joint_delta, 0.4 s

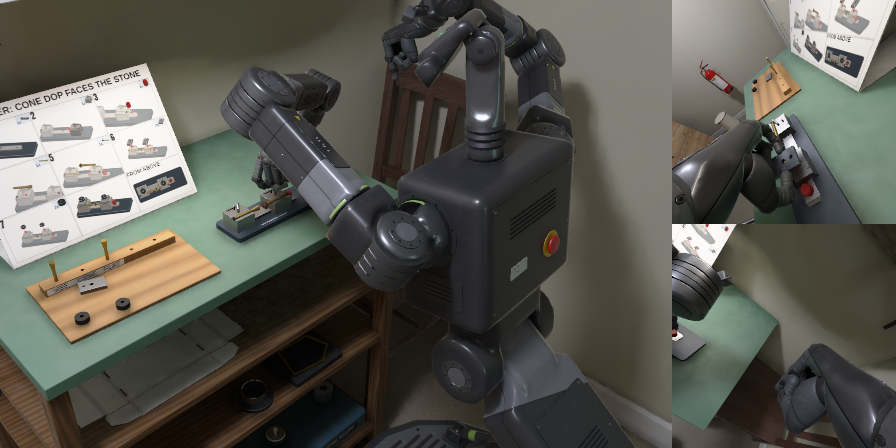R joints 121 56 -64 117 -92 105 -122, 431 -235 254, 0 0 -100, 100 0 0, 0, tips 22 44 80, 18 48 125, 6 44 75, -10 40 66, -22 38 59. L joints 127 4 -116 84 107 -106 158, 496 66 68, 2 1 -100, -3 -100 -1, 15, tips 16 -26 107, 18 -67 108, 6 -45 62, -10 -43 56, -22 -42 51. Torso joints 183. Camera -457 897 810, 57 -61 -55, -72 -69 2

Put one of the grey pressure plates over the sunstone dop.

Rt500500500i500501500m500499500r500500501l500500500 L495499498496497502499485t501491496i502509496m500501501r500501500l501501501
